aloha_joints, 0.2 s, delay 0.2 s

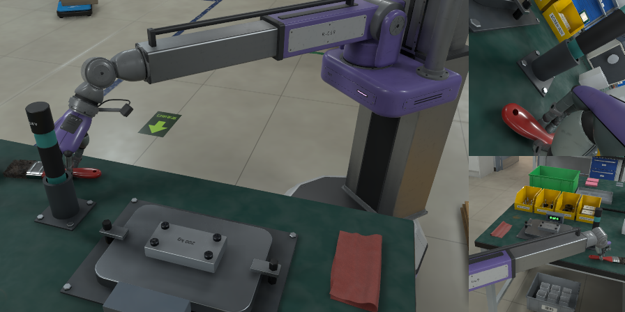R joints -1 89 323 19 -53 -56, 963 67 820, 20 -20 -96, 71 71 0, 17, tips 15 29 122, 24 61 123, 7 61 122, -8 29 69, -16 30 60. Torso joints 526. Camera 1022 979 1425, -39 -73 -56, -89 46 1
[-0.021, 1.560, 0.323, 0.327, -0.924, -0.972, 0.18, 0.015, 0.029, 0.122, 0.024, 0.061, 0.123, 0.007, 0.061, 0.122, -0.008, 0.029, 0.069, -0.016, 0.030, 0.060, 0.526]

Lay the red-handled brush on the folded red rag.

[-0.018, 1.604, 0.306, 0.319, -0.968, -0.957, 0.01, 0.016, 0.047, 0.116, 0.022, 0.051, 0.120, 0.006, 0.052, 0.120, -0.008, 0.028, 0.064, -0.016, 0.031, 0.058, 0.526]
